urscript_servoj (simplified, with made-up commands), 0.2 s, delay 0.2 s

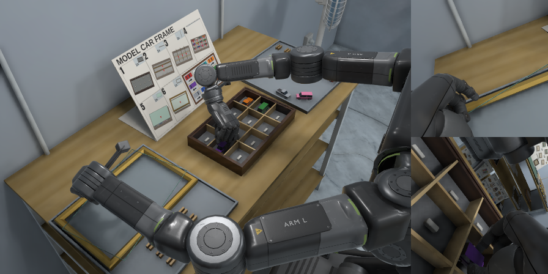R joints 79 3 -82 36 115 -101 -145, 509 -4 35, 2 36 -93, -99 13 3, 5, tips 15 34 124, 15 62 125, 7 45 63, -10 42 56, -22 42 51. L joints 84 46 -84 53 102 -48 2, 671 353 95, -2 -31 -95, -100 5 0, 55, tips 15 1 124, 15 -94 125, 6 -44 74, -10 -40 66, -22 -39 60. Torso joints 265. Base. Camera 129 701 868, 38 -60 -71, -85 -52 -1
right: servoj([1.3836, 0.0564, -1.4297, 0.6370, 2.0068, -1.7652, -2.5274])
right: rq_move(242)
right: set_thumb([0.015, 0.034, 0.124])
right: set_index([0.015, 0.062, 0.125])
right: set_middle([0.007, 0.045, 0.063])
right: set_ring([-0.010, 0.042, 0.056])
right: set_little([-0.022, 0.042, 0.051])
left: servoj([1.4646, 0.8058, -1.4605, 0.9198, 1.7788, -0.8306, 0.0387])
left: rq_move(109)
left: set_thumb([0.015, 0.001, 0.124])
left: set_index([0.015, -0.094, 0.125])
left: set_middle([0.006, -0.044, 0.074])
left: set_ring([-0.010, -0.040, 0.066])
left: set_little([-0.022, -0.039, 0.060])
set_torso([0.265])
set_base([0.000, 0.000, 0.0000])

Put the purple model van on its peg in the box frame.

right: servoj([1.3786, 0.0536, -1.4305, 0.6315, 2.0027, -1.7615, -2.5324])
right: rq_move(255)
right: set_thumb([0.016, 0.047, 0.119])
right: set_index([0.017, 0.050, 0.121])
right: set_ring([-0.011, 0.042, 0.057])
left: servoj([1.4645, 0.8054, -1.4603, 0.9186, 1.7793, -0.8307, 0.0378])
left: rq_move(110)
left: set_thumb([0.015, 0.001, 0.125])
left: set_index([0.015, -0.095, 0.126])
left: set_middle([0.006, -0.043, 0.073])
left: set_little([-0.021, -0.039, 0.060])
